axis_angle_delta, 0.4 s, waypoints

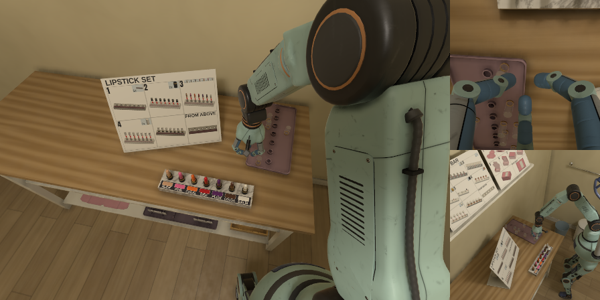R 455 103 125, 1 -2 -100, 70 71 -1, 26, tips 0 -21 147, 18 11 146, -18 11 147. Base. Head -3 56. Camera 41 207 746, 56 -3 -83, -5 -100 0

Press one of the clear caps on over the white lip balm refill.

position: 1.1 -5.1 -1.8; rotation: 0.94 0.35 0.05 1.3; index: 0.0 0.0 0.0; middle: 0.0 0.0 0.0
base: 0.0 0.0 0.0
